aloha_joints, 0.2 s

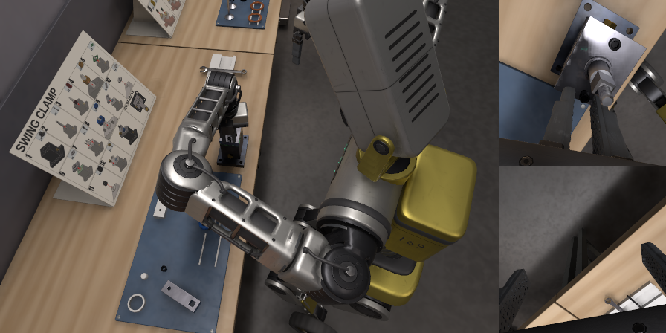R joints 0 103 20 122 -68 100 -130, 309 -360 234, 0 0 -100, 25 97 0, 110. L joints 105 0 -107 82 -72 75 20, 419 -66 110, 0 0 -100, -84 -54 0, 17. Torso joints 347. Base. Camera 108 393 898, 24 -44 -87, -90 -44 -2
[1.833, 0.005, -1.871, 1.437, -1.263, 1.317, 0.350, 0.16, 0.002, 1.796, 0.351, 2.121, -1.187, 1.742, -2.263, 1.00, 0.347, 0.000, 0.000, 0.000]

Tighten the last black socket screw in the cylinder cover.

[1.879, -0.016, -1.925, 1.439, -1.205, 1.271, 0.812, 0.16, 0.001, 1.797, 0.352, 2.121, -1.186, 1.741, -2.263, 1.00, 0.347, 0.000, 0.000, 0.000]
